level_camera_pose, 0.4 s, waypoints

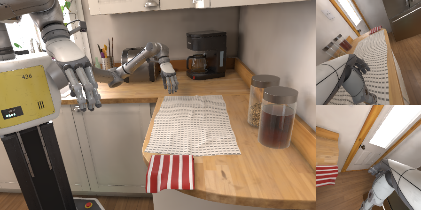R -198 185 531, 0 100 0, 62 0 -78, 104, tips 9 -10 133, 25 112 135, 7 113 135, -11 113 131. L 27 414 1225, 0 100 -2, -37 2 93, 71, tips 11 -7 134, 25 -94 135, 6 -95 135, -11 -95 131. Camera 492, -3 38 92, 100 7 0
R451546383500600500562500422104t500500500i500500500m500500500r500500500 L507603556500600498463502593071t500500500i500500500m500500500r500500500

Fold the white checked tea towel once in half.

L507604562500600498463502593071r500499500
